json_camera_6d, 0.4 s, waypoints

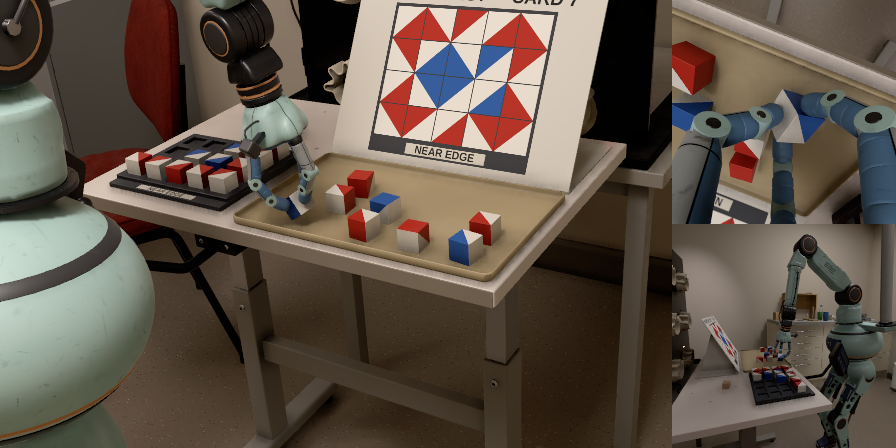R -53 -42 1293, 31 86 41, -66 -11 74, 24, tips 0 -9 145, 22 11 146, -23 11 146. Base. Camera 1312, -9 -89 -45
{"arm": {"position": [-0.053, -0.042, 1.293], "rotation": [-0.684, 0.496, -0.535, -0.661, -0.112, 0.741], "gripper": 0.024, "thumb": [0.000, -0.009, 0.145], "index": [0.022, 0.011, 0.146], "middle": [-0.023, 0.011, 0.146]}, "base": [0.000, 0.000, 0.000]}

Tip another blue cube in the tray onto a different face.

{"arm": {"position": [-0.066, -0.036, 1.301], "rotation": [-0.883, 0.344, -0.319, -0.469, -0.633, 0.615], "gripper": 0.009, "thumb": [0.000, -0.008, 0.144], "index": [0.016, 0.010, 0.144], "middle": [-0.018, 0.010, 0.145]}, "base": [0.000, 0.000, 0.000]}
